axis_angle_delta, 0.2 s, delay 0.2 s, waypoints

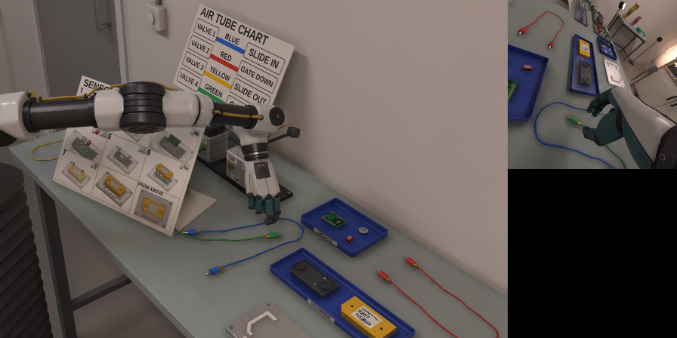R 268 -740 933, 3 -3 -100, -83 -56 -1, 27, tips 15 26 125, 23 68 126, 6 67 125, -10 40 66, -21 39 60. Base. Camera -916 -1085 1858, 80 26 -54, 33 -94 4

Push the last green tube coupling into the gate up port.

position: -0.7 -0.3 -2.4; rotation: -0.63 0.77 0.08 0.3; gripper: 2.7; thumb: 0.0 0.0 0.0; index: 0.1 -0.1 0.0; middle: 0.0 0.0 0.0; ring: 0.0 0.0 0.0; little: 0.0 0.0 0.0
base: 0.0 0.0 -0.1
